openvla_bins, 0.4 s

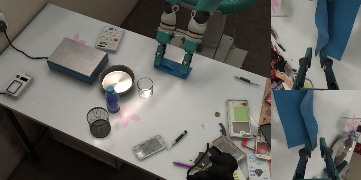R 99 -127 1638, -22 91 36, -38 26 -89, 20. L 206 -87 1602, -22 91 36, 38 -26 89, 20. Camera 1302, -5 -58 -81

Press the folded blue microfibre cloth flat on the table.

131 118 127 128 128 128 111 131 118 126 128 128 128 114
